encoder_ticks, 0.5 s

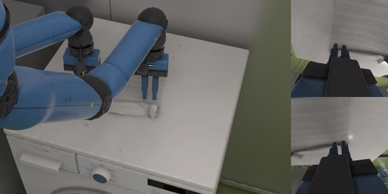R joints 8 37 56 -5 -106 -22, 592 -308 886, -23 -5 -97, 23 -97 0, 17. L joints -33 48 37 7 -91 46, 554 -120 886, -16 -3 -99, 23 -97 0, 15. Torso joints 726. Camera -246 -562 1820, 65 21 -73, 31 -95 1
2140,2474,2680,1990,846,1799,17,1676,2593,2464,2125,1009,2567,15,726

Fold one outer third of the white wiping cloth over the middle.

2148,2453,2727,2027,909,1797,29,1674,2558,2536,2065,1034,2571,29,726
